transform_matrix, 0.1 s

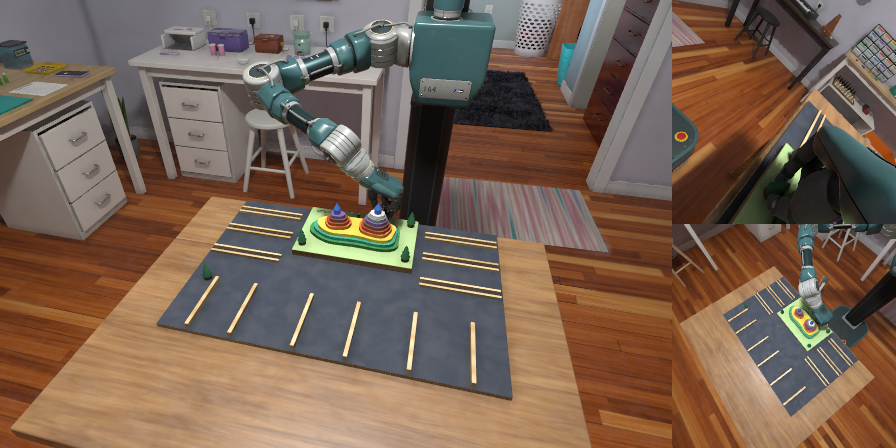R 409 -91 50, 0 5 -100, -17 98 5, 4, tips 15 32 125, 16 58 126, 7 44 66, -10 41 59, -21 40 54. Camera 1282 -30 667, -78 -17 -60, -21 98 0
matrix: -0.985 -0.173 -0.005 0.409 -0.173 0.984 0.052 -0.091 -0.004 0.052 -0.999 0.050; gripper: 0.004; thumb: 0.015 0.032 0.125; index: 0.016 0.058 0.126; middle: 0.007 0.044 0.066; ring: -0.010 0.041 0.059; little: -0.021 0.040 0.054

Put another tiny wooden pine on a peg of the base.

matrix: -0.985 -0.172 -0.005 0.409 -0.172 0.984 0.051 -0.092 -0.004 0.051 -0.999 0.052; thumb: 0.015 0.031 0.125; index: 0.016 0.058 0.127; middle: 0.006 0.044 0.066
